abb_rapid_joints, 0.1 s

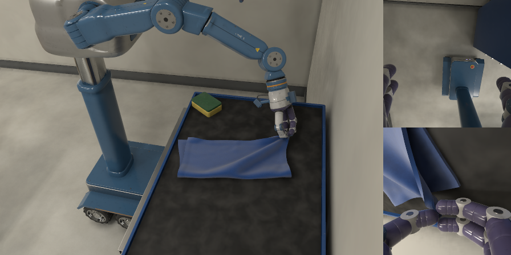R joints 110 1 48 -39 -46 -57, 775 -344 33, 32 -45 -83, 25 89 -39, 0, tips 0 -19 127, 12 -4 129, -12 -4 128. L joints 159 0 90 0 -69 90, 547 225 246, 0 0 -100, 0 -100 0, 126, tips 0 75 145, 12 -74 147, -12 -74 147. Torso joints 779. Camera 756 -1120 766, -25 70 -67, 96 27 -8
T_ROB_R: MoveAbsJ [110.0,1.3,48.0,-38.6,-46.5,-56.9], vmax, fine, tool0;
T_ROB_R: g_MoveTo 0.0;
T_ROB_R: Set_thumb [0.0,-18.6,127.4];
T_ROB_R: Set_index [11.5,-3.9,128.5];
T_ROB_R: Set_middle [-11.5,-4.2,128.1];
T_ROB_L: MoveAbsJ [159.4,0.0,89.8,0.0,-68.7,90.0], vmax, fine, tool0;
T_ROB_L: g_MoveTo 126.1;
T_ROB_L: Set_thumb [0.0,75.2,145.4];
T_ROB_L: Set_index [11.5,-74.1,146.5];
T_ROB_L: Set_middle [-11.5,-74.1,146.5];
Set_torso [779.5];

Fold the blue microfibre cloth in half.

T_ROB_R: MoveAbsJ [108.9,0.5,47.3,-40.9,-45.4,-55.2], vmax, fine, tool0;
T_ROB_R: Set_thumb [0.0,-17.9,127.0];
T_ROB_R: Set_index [11.5,-4.3,128.4];
T_ROB_R: Set_middle [-11.5,-4.0,128.3];
